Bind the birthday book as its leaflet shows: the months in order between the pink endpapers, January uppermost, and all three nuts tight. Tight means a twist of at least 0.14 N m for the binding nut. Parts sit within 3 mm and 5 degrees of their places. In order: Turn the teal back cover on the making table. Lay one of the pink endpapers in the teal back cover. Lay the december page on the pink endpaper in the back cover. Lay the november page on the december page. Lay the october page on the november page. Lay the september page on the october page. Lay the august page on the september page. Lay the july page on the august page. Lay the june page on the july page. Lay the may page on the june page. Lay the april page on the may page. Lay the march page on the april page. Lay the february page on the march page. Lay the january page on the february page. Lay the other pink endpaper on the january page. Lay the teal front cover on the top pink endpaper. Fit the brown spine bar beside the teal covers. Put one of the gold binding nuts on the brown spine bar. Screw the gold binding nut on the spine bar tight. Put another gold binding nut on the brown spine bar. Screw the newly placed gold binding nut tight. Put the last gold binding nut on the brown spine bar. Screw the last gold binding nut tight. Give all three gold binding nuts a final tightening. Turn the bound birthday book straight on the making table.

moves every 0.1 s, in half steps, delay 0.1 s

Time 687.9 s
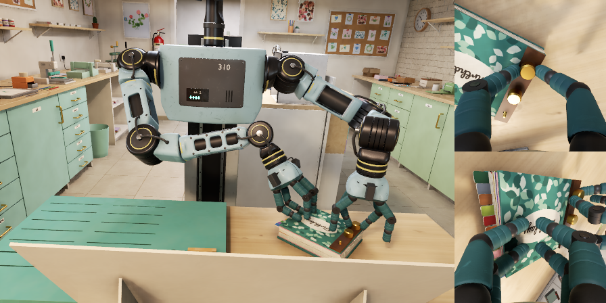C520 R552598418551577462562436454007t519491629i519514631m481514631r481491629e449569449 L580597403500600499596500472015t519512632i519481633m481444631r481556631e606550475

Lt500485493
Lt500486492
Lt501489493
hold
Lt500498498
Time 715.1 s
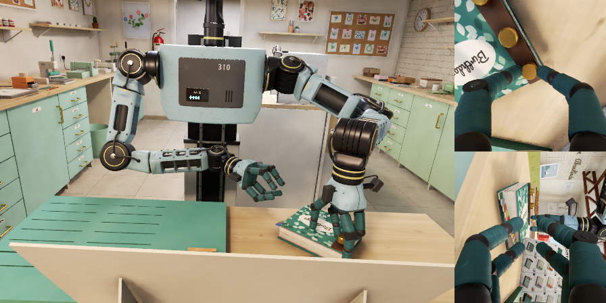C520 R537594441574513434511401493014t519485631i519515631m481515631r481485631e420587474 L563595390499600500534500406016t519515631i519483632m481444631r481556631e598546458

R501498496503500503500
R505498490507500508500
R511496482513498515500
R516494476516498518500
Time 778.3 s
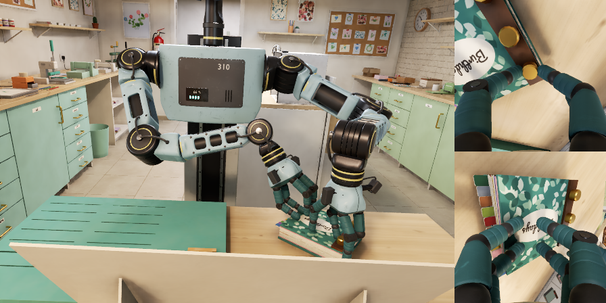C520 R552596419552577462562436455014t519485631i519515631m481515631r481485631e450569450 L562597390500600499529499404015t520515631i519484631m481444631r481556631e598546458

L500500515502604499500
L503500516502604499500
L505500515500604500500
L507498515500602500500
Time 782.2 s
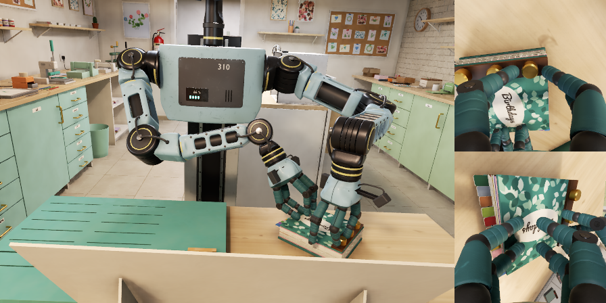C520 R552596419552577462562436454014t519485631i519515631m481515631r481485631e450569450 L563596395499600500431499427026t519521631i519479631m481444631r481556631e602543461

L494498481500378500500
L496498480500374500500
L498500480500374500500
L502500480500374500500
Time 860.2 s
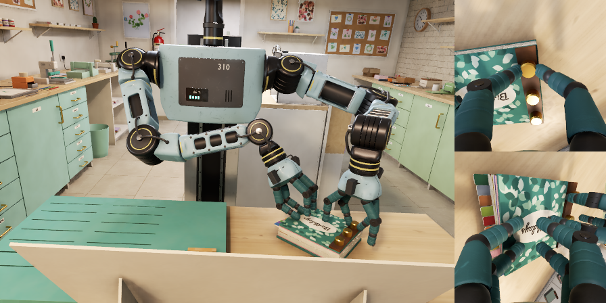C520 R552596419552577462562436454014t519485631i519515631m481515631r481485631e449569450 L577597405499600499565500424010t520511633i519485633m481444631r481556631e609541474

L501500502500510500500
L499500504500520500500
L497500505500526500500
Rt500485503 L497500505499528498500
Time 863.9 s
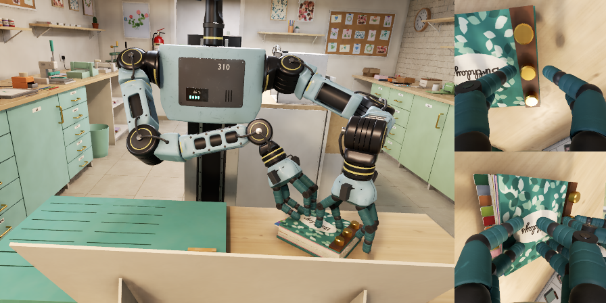C520 R552596419552577462562436454014t519485631i519515631m481515631r481485631e449569450 L570596396499600500570500428030t519522631i519476631m481444631r481556631e603546465

L482502468499460498500
L485502471497460499500
L486502475498462501500
L487502479498466501500
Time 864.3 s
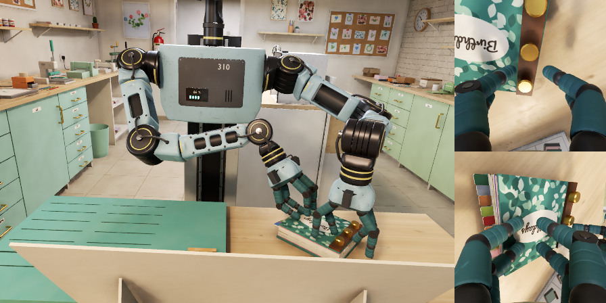C520 R552596419552577462562436454014t519485631i519515631m481515631r481485631e449569450 L567596391500600500584500446030t519522631i519476631m481444631r481556631e599548460

L488502483500470500500
L490502487500478500500
L493502492500484500500
L496502495
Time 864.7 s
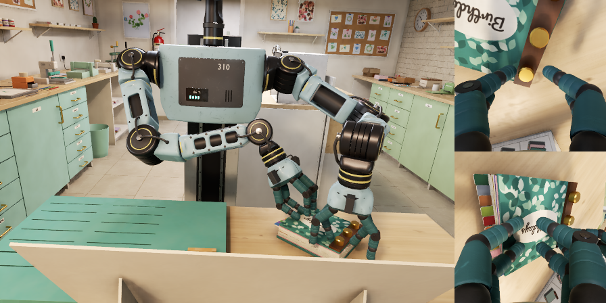C520 R552596419552577462562436454014t519485631i519515631m481515631r481485631e449569450 L565596388500600500593500462030t519522631i519476631m481444631r481556631e596549457

hold
hold
hold
Rr500483504 Lt500488500i500506501
hold
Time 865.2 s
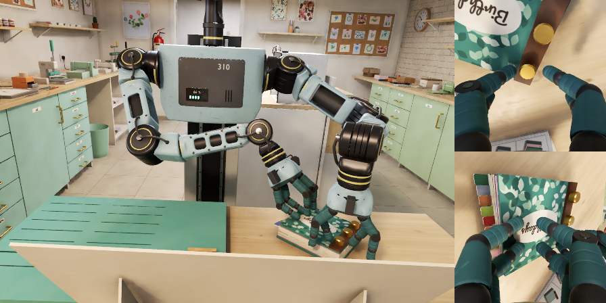C520 R552596419552577462562436454014t519485631i519515631m481515631r481485631e449569450 L565597387500600499594500466030t519522631i519476631m481444631r481556631e596549457

Lt500490500i500507501
Lt500495500i500508500
Lt500493499i500509499
Lt500491497i500510498
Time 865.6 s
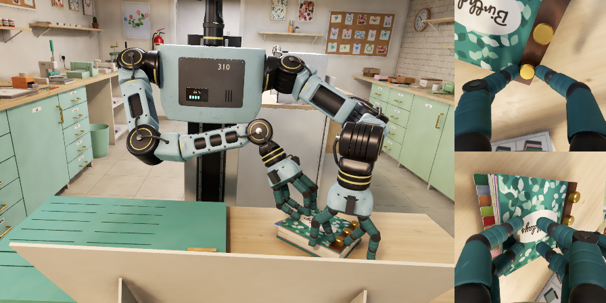C520 R552596419552577462562436454014t519485631i519515631m481515631r481485631e449569450 L565597387500600499594500465015t519512632i519481633m481444631r481556631e596549457

Rt500485503 Lt499489496i500510498
Lt499488494
Lt499487493
Lt500486493
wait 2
L494500500500512500500
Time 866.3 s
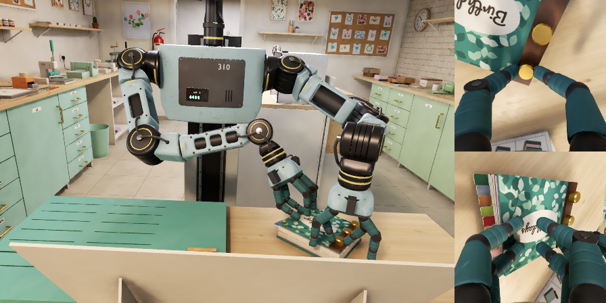C520 R552596419552577462562436454014t519485631i519515631m481515631r481485631e449569450 L565597387500600499594500465014t518510631i519480634m481444631r481556631e596549457

L492500500500526500500
L490500501500536500500
L490500503500538500500
L492500502499528498500
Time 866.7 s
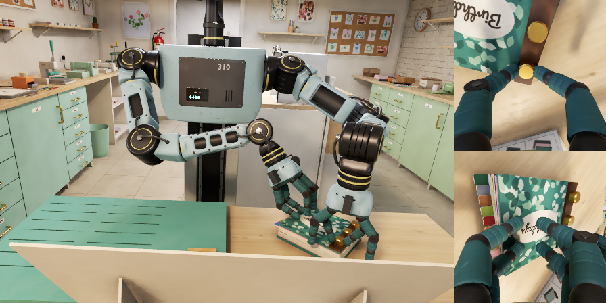C520 R552596419551577462562436454014t519485631i519515631m481515631r481485631e449569450 L564597387500600499588500453014t519510631i519480634m481444631r481556631e596549457

hold
hold
Rr500483503
hold
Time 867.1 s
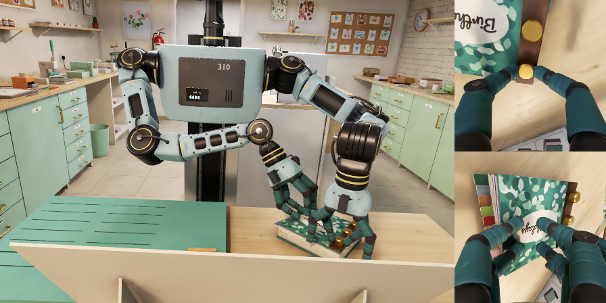C520 R552596419552577462562436454014t519485631i519515631m481515631r481485631e449569450 L564597387500600499584499445014t519510631i519480634m481444631r481556631e596548456

hold
L494500502500512500500
L493500504500526500500
L493500504500536500500
L491500505500538500500
L493500504500528500500
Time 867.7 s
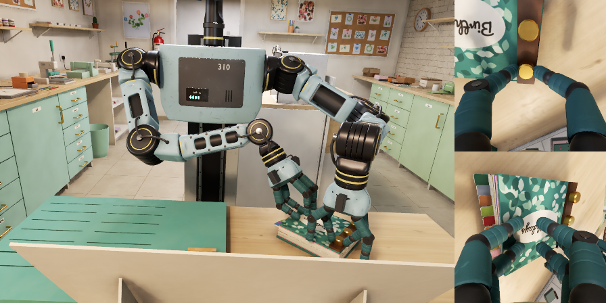C520 R552596419552577462562436454014t519485631i519515631m481515631r481485631e449569450 L564597387500600499579499439014t519510631i519480634m481444631r481556631e596548456

hold
hold
hold
hold
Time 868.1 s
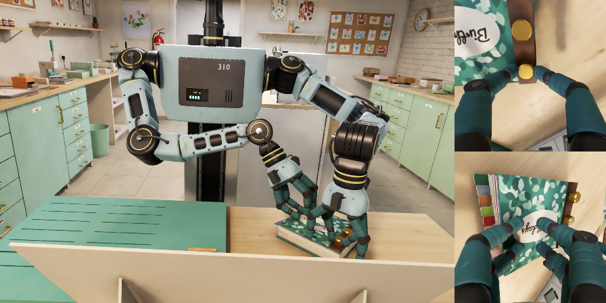C520 R552596419552577462562436454014t519485631i519515631m481515631r481485631e449569450 L563597388500600499569499428014t519510631i519480634m481444631r481556631e596548457

L495500504500514500500
L493500504500528500500
L494500506500538500500
L494500506500538500500
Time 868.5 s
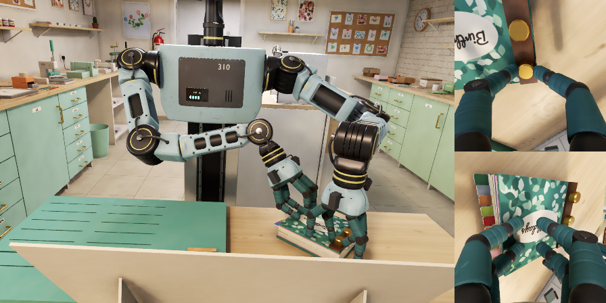C520 R552596419552577462562436454014t519485631i519515631m481515631r481485631e449569450 L563597388500600499562499422014t519510631i519480634m481444631r481556631e596548457

L495500504500528500500
hold
L496500501
Rr500483504
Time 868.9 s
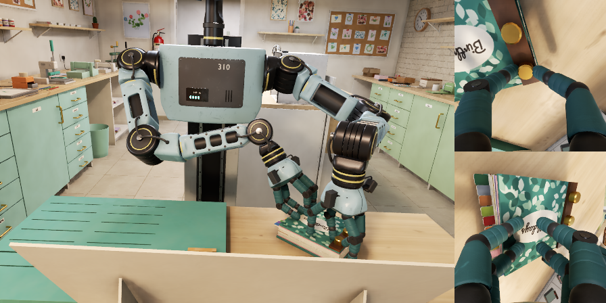C520 R552596419552577462562436454014t519485631i519515631m481515631r481485631e449569450 L562597388499600499551499414014t519510631i519479634m481444631r481556631e597547457

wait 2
Lt500512500i500497500
Lt500510498i500496500
Li500495500
Lt500506500i500497499
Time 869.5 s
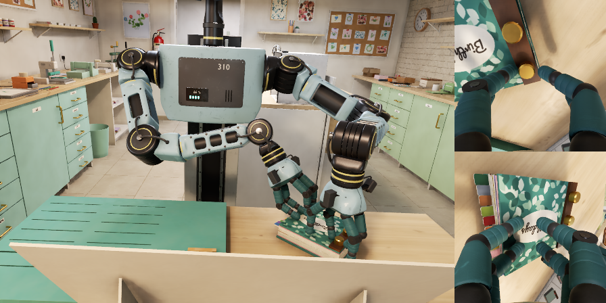C520 R552596419552577462562436454014t519485631i519515631m481515631r481485631e450569450 L562597389499600499550499413025t519518630i519476635m481444631r481556631e596547457

Lt500502501i500500498
Li500500498
Lt500499501i500501498
Lt500499501
Li500501499
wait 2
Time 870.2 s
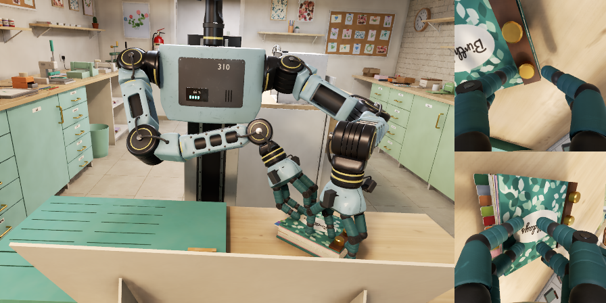C520 R552596419552577462562436454014t519485631i519515631m481515631r481485631e450569450 L562597388499600499550499413028t519520631i519476632m481444631r481556631e596547457

L500500500500488500500
L502500499500474500500
L504500499500460500500
L505500496500450500500
L505502496500444500500
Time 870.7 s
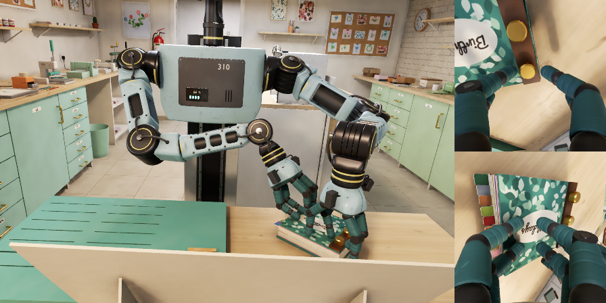C520 R552596419552577462562436454014t519485631i519515631m481515631r481485631e450569450 L562597388500600499560499420027t519520631i519476632m481444631r481556631e596548457

L507502496500440500500
L507502496502442499500
L508500498500446500500
L506500498500454500500
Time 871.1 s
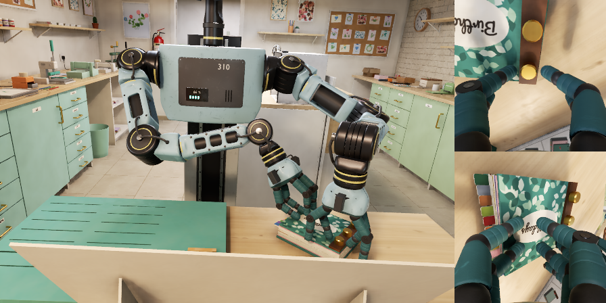C520 R552596419552577462562436454014t519485631i519515631m481515631r481485631e450569450 L563597388500600499582499443027t519520631i519476632m481444631r481556631e596548457

L506500498500462500500
L504500499500476500500
hold
L502500499500496500500
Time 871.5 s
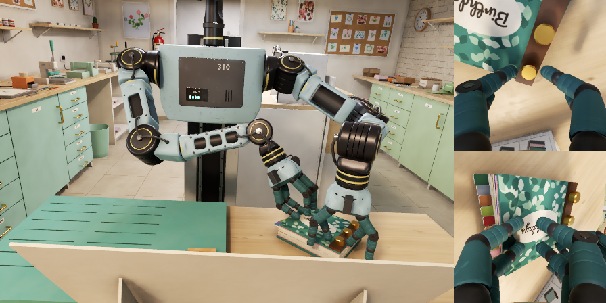C520 R552596419552577462562436454014t519485631i519515631m481515631r481485631e450569450 L564597388500600499593500464027t519520631i519476632m481444631r481556631e596549457

hold
hold
hold
L497502499
L497502497
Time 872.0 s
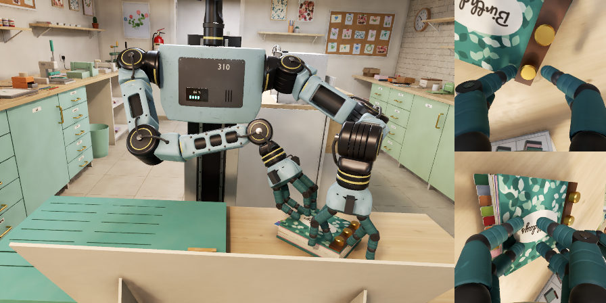C520 R552596419552577462562436454014t519485631i519515631m481515631r481485631e450569450 L565597388500600499594500466027t519520631i519476632m481444631r481556631e596549457

hold
hold
hold
Lt500492500i500508499
Lt500490500i500506501
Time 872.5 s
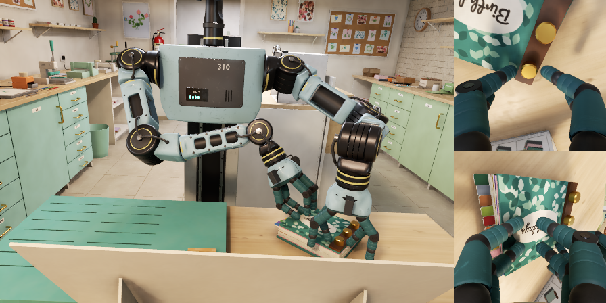C520 R552596419552577462562436454014t519485631i519515631m481515631r481485631e450569450 L564597387500600499594500466027t519520631i519477632m481444631r481556631e595549457

Lt500491500i500506501
Lt500492499i500506500
Lt500489498i500507501
Lt499486496
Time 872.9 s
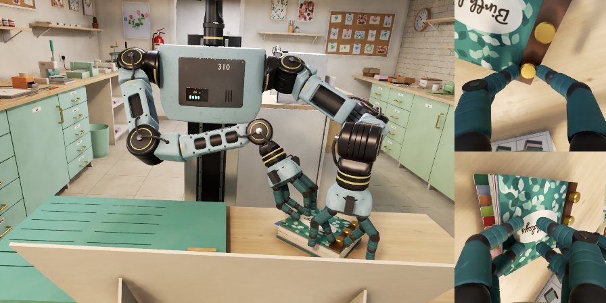C520 R552596419552577462562436454014t519485631i519515631m481515631r481485631e450569450 L564597387500600499594500466016t519513632i519481633m481444631r481556631e595549457

Lt499484494i500508500
Lt500483492i500510498
Lt501483491
Rt500484503 Lt501484491
hold
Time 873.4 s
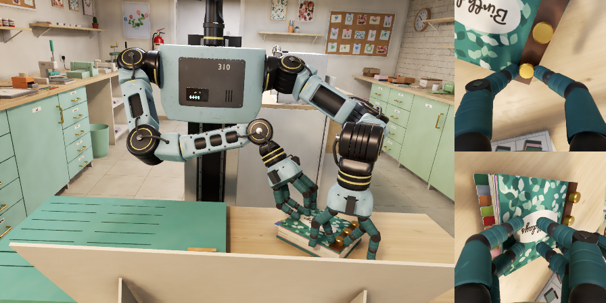C520 R552596419551577462562436454014t519485631i519515631m481515631r481485631e449569450 L565597387500600499594500465014t519510632i519480635m481444631r481556631e595549457

hold
Lt500499499
Lt500498499
L494502502500506500500
L496502501500518500500t500492497
L494500502500530500500t500488496
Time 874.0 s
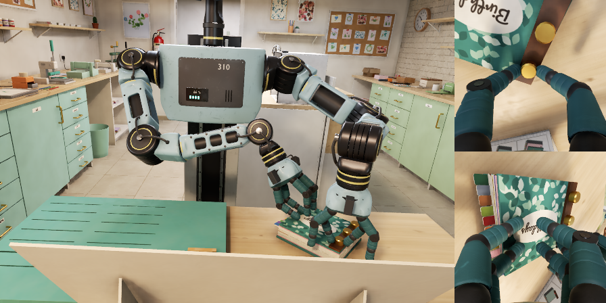C520 R552596419551577462562436454014t519485631i519515631m481515631r481485631e450569450 L564597387500600499594500465015t518514632i519482634m481444631r481556631e595549456

L492500502500538500500t500484494
L494500502500532500500t500482493
L494500502500522500500t500480491
Lt500480490
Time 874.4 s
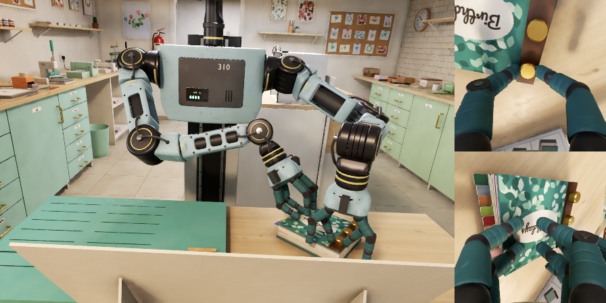C520 R552596419551577462562436454014t519485631i519515631m481515631r481485631e450569450 L564597387500600499587500450014t519512632i519482634m481444631r481556631e596548456

hold
L495500504
hold
hold
L493500504500512500500
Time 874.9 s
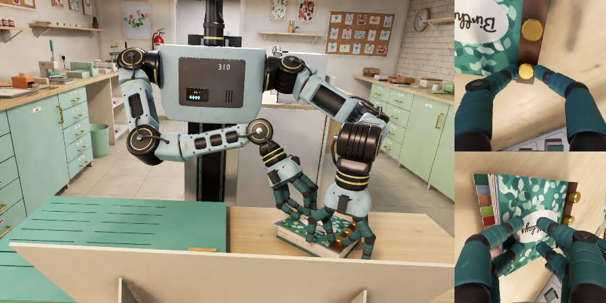C520 R552596419551577462562436454014t519485631i519515631m481515631r481485631e449569450 L564597387499600499583500444013t519510631i519480635m481444631r481556631e596548456

L491500505500524500500
Rt500485503 L489500505499534498500
L490500507499536498500
L490500507500528500500
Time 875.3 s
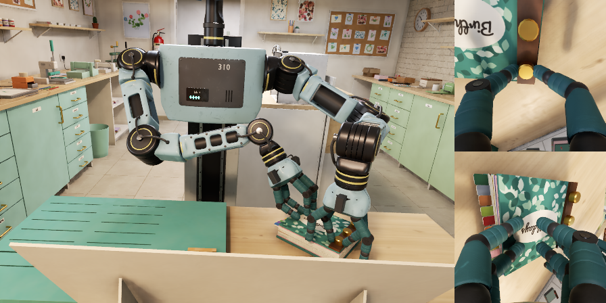C520 R552596419551577462562436454014t519485631i519515631m481515631r481485631e449569450 L563597387499600499577500436013t519509631i519480635m481444631r481556631e596548457

Lt498500499
hold
L494500502t497499499
Lt498494498
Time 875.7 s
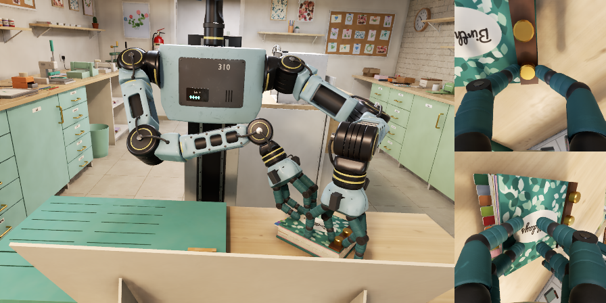C520 R552596419551577462562436454014t519485631i519515631m481515631r481485631e450569450 L563597388499600499569500427014t519512632i519481635m481444631r481556631e596548457

Lt499489497
L497502499500506500500t500486495
L496502501500520500500t502483494
Rt500485503 L493502504500532500500t503481492
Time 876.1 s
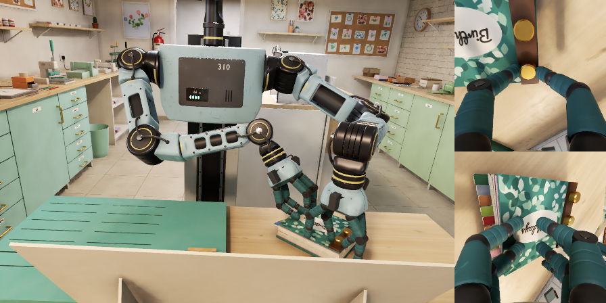C520 R552596419551577462562436454014t519485631i519515631m481515631r481485631e450569450 L562597388499600499567500426014t517512632i519482635m481444631r481556631e596548457

Rt500485504 L494500506500538500500t503481491
L494500506500532500500
L495500506500520500500
hold
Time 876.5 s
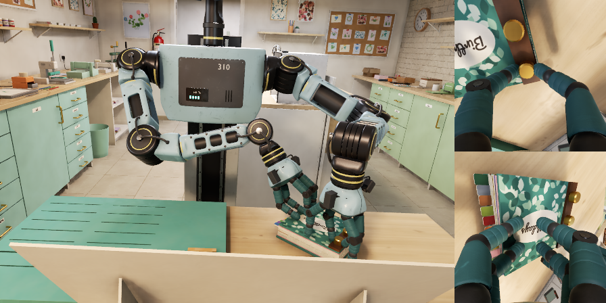C520 R552596419551577462562436454014t519485631i519515631m481515631r481485631e450569450 L562597388499600499552500415014t522510631i519480635m481444631r481556631e596547457

Rr500483503
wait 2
Lt500512499i500497500
Lt499508497i500496500
Lt499508497i500495500
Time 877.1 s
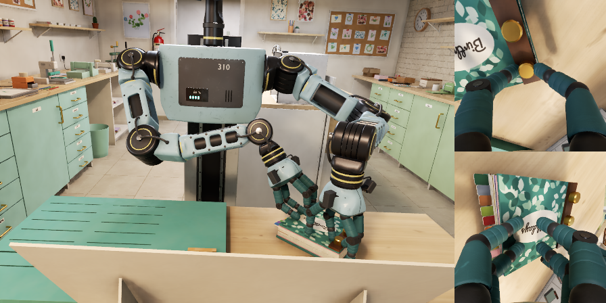C520 R552596419552577462562436454014t519485631i519515631m481515631r481485631e449569450 L561597388499600499550500413015t522512631i519480635m481444631r481556631e596547457

Lt499510499
L500502500t499506502i500499498
Lt498503502i500498498
hold
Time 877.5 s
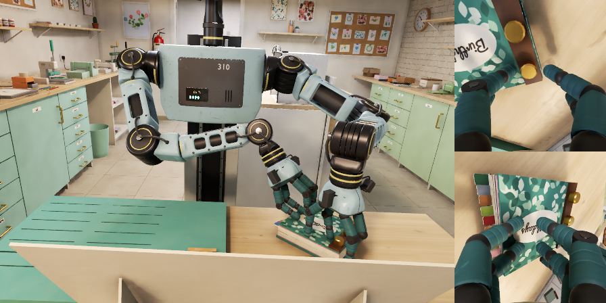C520 R552596419552577462562436454014t519485631i519515631m481515631r481485631e449569450 L561597389499600499550500414032t521524629i519476634m481444631r481556631e596547457

Lt499498501i500500498
hold
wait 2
L501498502
L503496503500498500500
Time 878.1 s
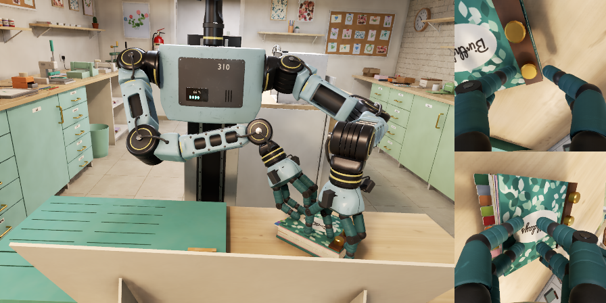C520 R552596419552577462562436454014t519485631i519515631m481515631r481485631e449569450 L561597389499600499550500414030t519522631i519476632m481444631r481556631e597547457

L506496506500492500500
Rt500485503 L511496509500486500500
Rr500484503 L514498512500478500500
L517498514500470500500
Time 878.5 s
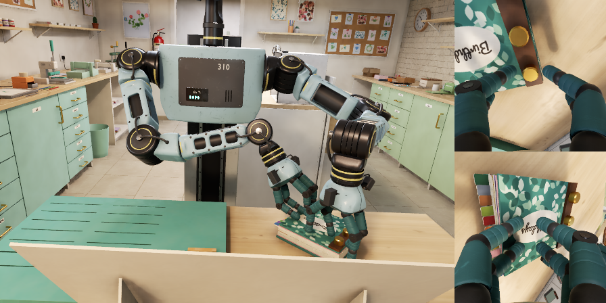C520 R552596419552577462562436454014t519485631i519515631m481515631r481485631e449569450 L563596390499600499555499416030t519522631i519476632m481444631r481556631e597547458

Rr500484504 L521500514500460500500
L524500516502452499500
L526500515502446499500
L526502515500444500500
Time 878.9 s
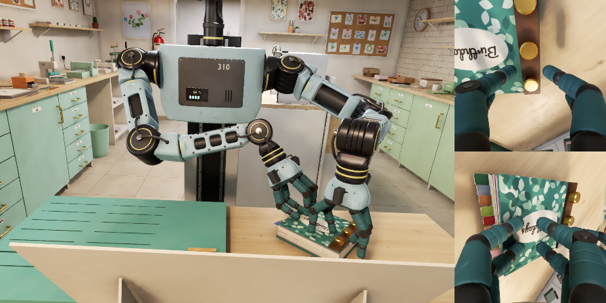C520 R552596419552577462562436454014t519485631i519515631m481515631r481485631e449569450 L566596393500600499572500431030t519522631i519476632m481444631r481556631e600547461

L525502513500444500500
L522502510500450500500
L518504509500460500500
L512504505500470500500
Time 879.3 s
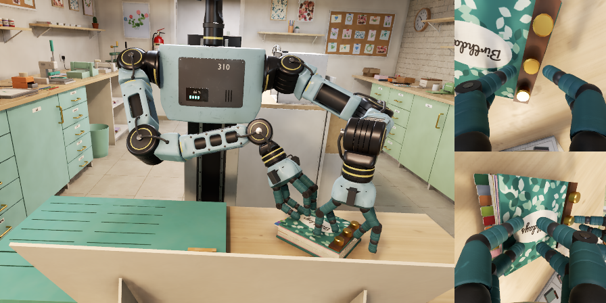C520 R552596419552577462562436454014t519485631i519515631m481515631r481485631e450569450 L570596395500600499589499454030t519522631i519476632m481444631r481556631e602547464

L508504504
hold
hold
hold
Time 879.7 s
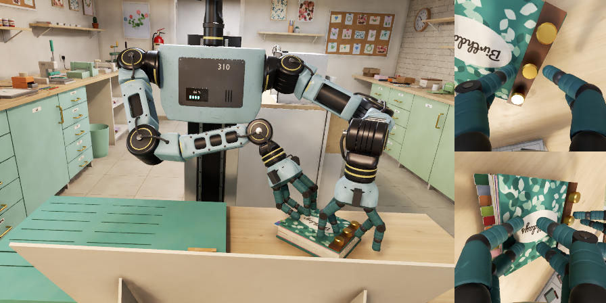C520 R552596419552577462562436454014t519485631i519515631m481515631r481485631e450569450 L571597396500600499594499466030t519522631i519476632m481444631r481556631e603547465

Lt500491500i500507500
Lt500487500i500506501
Li500506501
Lt499492499i500507500
Lt499489497i500509499
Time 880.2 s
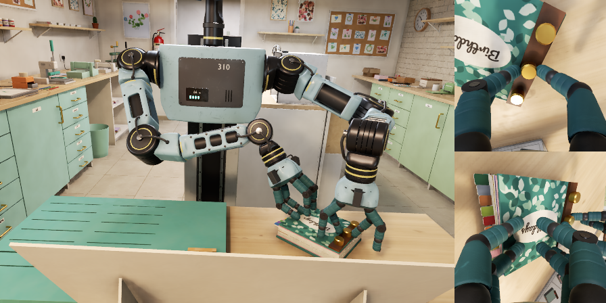C520 R552596419551577462562436454014t519485631i519515631m481515631r481485631e450569450 L572597396500600499594499466016t519514632i519482632m481444631r481556631e603547465

Lt499486495i500509499
Lt499484494i500509498
Lt500482492i500510498
Lt500480491
Lt501480489
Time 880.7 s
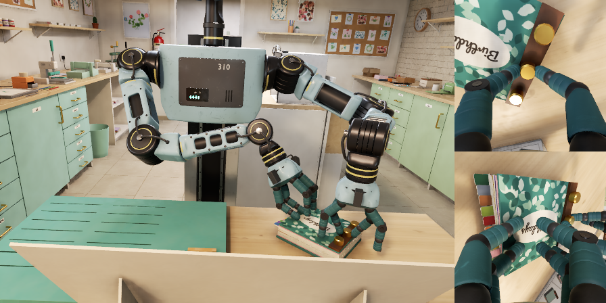C520 R552596419551577462562436454014t519485631i519515631m481515631r481485631e449569450 L572597396500600499594499466013t518511632i519482634m481444631r481556631e603547465

Lt501480489
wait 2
L492500502500512500500
L489500504500524500500
L487500504500534500500
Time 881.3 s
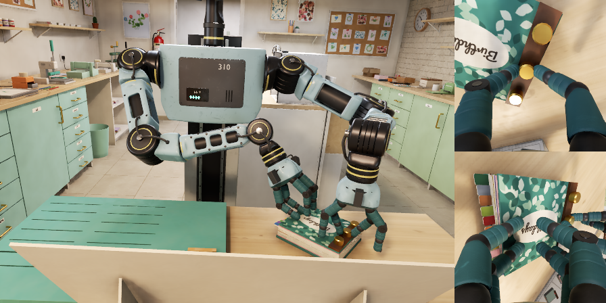C520 R552596419551577462562436454014t519485631i519515631m481515631r481485631e449569450 L572597395500600499593500464013t519510632i519481634m481444631r481556631e603546465

L487500504500536500500
L489500504500528500500
hold
hold
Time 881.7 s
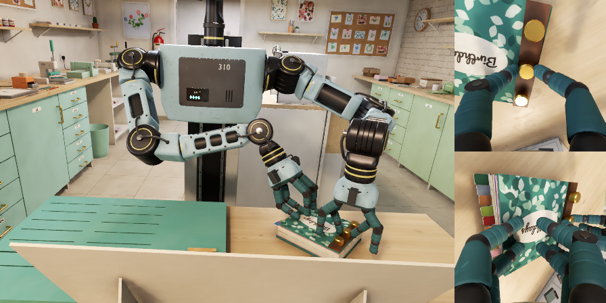C520 R552596419551577462562436454014t519485631i519515631m481515631r481485631e449569450 L571597396500600499584500446013t520510632i519481634m481444631r481556631e603546465

hold
L493500504
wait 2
L491500505502514499500
L489500505502526499500
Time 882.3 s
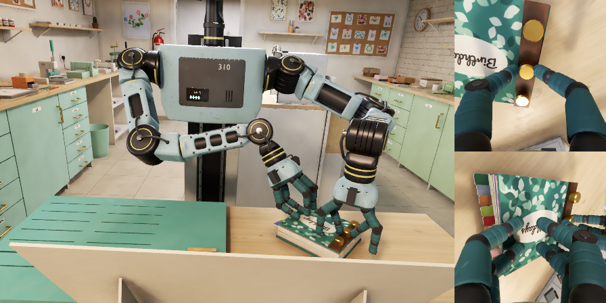C520 R552596419551577462562436454014t519485631i519515631m481515631r481485631e449569450 L571597396499600499583500445013t520510632i519481634m481444631r481556631e603546465

L487500506500536500500
L488498508500536500500
L490498507500528500500
hold
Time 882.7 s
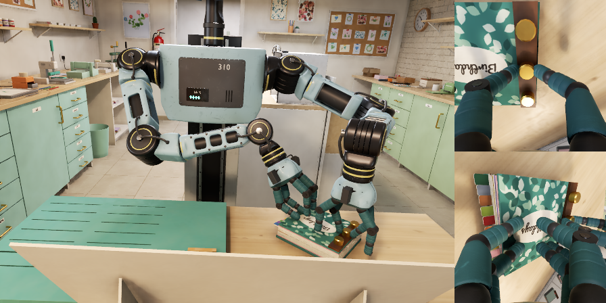C520 R552596419551577462562436454014t519485631i519515631m481515631r481485631e449569450 L570597396499600499573500432013t520510631i519481634m481444631r481556631e603546465

hold
hold
hold
L491500505500512500500
L490500507500526500500
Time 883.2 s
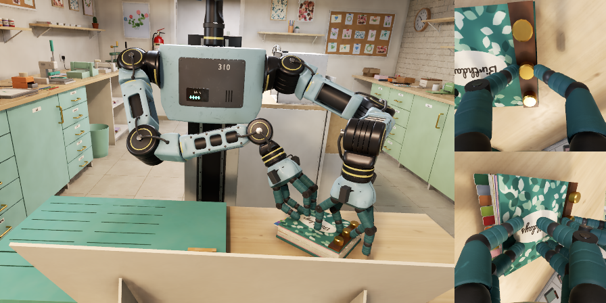C520 R552596419551577462562436454014t519485631i519515631m481515631r481485631e449569450 L570597396499600499569500427013t520510631i519481634m481444631r481556631e603546465

L490500509500536500500
L490500509500538500500
L492498509500528500500t498503501
L492500507t496504501
